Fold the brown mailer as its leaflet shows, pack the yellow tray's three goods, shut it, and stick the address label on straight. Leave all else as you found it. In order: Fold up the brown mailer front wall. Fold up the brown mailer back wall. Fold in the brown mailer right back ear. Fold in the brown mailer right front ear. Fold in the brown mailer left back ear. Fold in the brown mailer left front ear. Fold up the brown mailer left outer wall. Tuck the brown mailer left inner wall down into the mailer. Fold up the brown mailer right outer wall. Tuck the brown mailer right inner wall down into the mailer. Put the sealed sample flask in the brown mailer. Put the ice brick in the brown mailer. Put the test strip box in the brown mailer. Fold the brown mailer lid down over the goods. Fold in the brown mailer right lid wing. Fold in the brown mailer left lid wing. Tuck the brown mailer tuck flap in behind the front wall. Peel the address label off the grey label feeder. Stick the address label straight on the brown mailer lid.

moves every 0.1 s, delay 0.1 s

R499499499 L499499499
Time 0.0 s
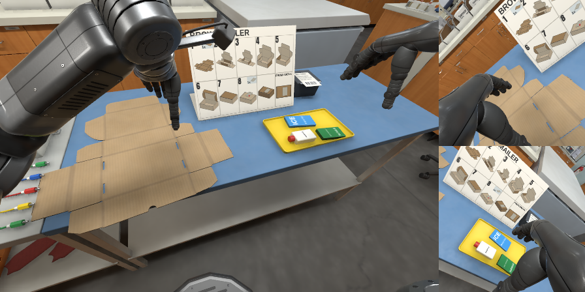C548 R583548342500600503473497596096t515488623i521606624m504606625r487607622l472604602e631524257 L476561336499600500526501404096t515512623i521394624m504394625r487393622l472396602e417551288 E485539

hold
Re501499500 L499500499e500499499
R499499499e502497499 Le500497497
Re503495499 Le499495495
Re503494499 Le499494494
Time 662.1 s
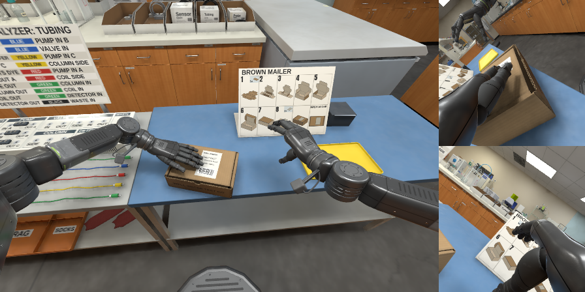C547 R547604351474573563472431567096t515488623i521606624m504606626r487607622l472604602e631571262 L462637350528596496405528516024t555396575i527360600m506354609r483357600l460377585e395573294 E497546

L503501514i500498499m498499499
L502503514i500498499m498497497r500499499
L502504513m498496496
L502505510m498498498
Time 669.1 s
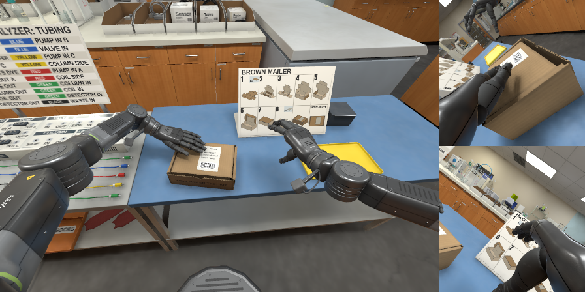C547 R547604351474573563472431567096t515488623i521606624m504606626r487607622l472604602e631571262 L463637366529596496406529517025t555396575i527357597m501355611r481361603l460377585e415575305 E497546

L492470491500499500500m502494494
L489468487500497500500m502493493r500498498
L488470484500494500500m502492492
L486472481500492500500
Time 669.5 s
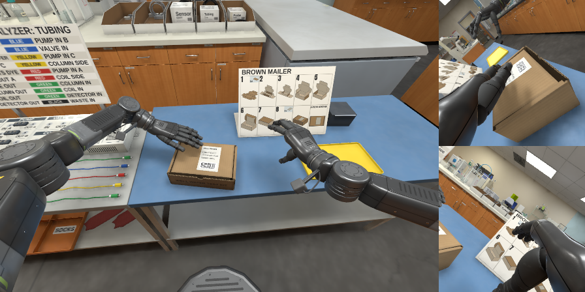C547 R547604351474573563472431567096t515488623i521606624m504606626r487607622l472604602e631571262 L459625362528596496405528514028t555396575i527357596m504351606r482355597l460377585e401569299 E497546

L486473478500492499500
L485475477500492499500m500499499e463485473
L483478476500492499500
L482481475499492500500
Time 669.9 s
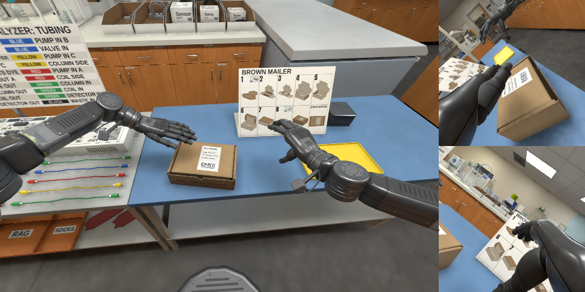C547 R547604351474573563472431567096t515488623i521606624m504606626r487607622l472604602e631571262 L454615355528596500404528503030t555396575i527357596m504347602r482355598l460377585e386563288 E497546

L482483475499493500500
L485487478500494500500
L489492484500496499500
L494496491
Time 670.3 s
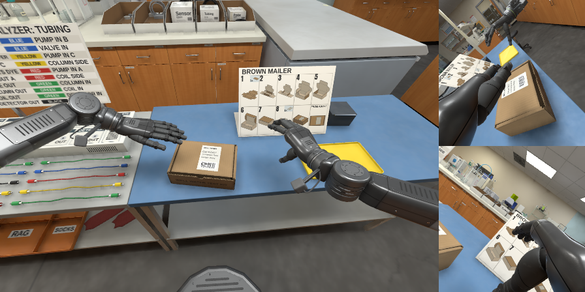C547 R547603351474573563472431567096t515488623i521606624m504606626r487607622l472604602e632571262 L448609346528596503404528494030t555396575i527357596m504346602r482355598l460377585e377560278 E497546

L497498497500499500500
L500499499
hold
hold
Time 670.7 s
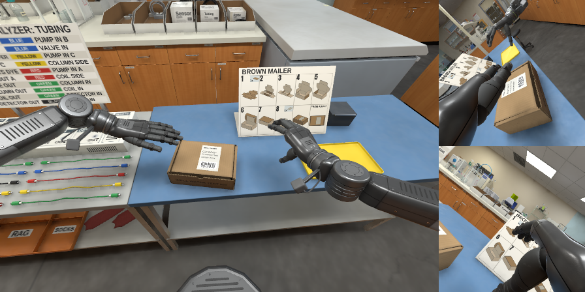C547 R547603351474573563472431567096t515488623i521606624m504606626r487607622l472604602e631571262 L447609345528596503404528493030t555396575i527357596m504346602r482355598l460377585e376560277 E497546

hold
hold
L499499500
hold
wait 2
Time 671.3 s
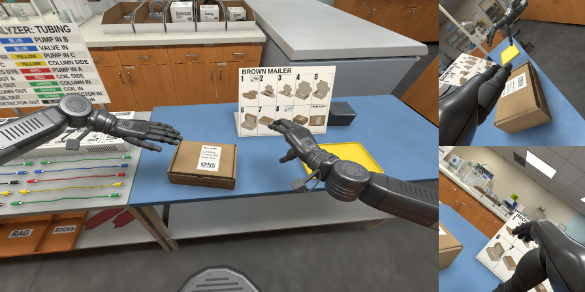C547 R547603351474573563472431567096t515488623i521606624m504606626r487607622l472604602e631571262 L446609345528596503404528493030t555396575i527357596m504346602r482355598l460377585e376560277 E497546

hold
hold
hold
hold
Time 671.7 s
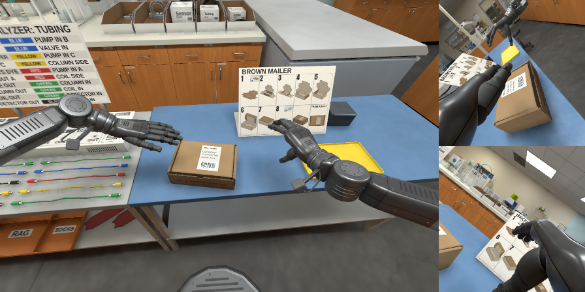C547 R547603351474573563472431567096t515488623i521606624m504606626r487607622l472604602e631571262 L446609345528596503404528493030t555396575i527357596m504346602r482355598l460377585e376560277 E497546

hold
hold
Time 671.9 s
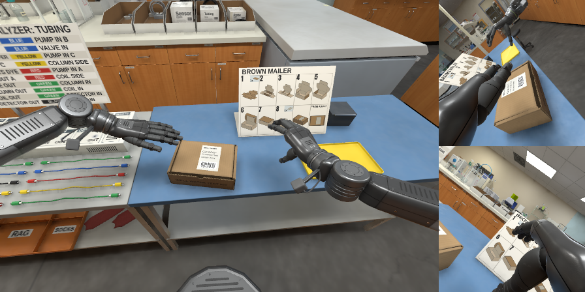C547 R547603351474573563472431567096t515488623i521606624m504606626r487607622l472604602e631571262 L446609345528596503404528493030t555396575i527357596m504346602r482355598l460377585e376560277 E497546

hold
hold
hold
hold
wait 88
done
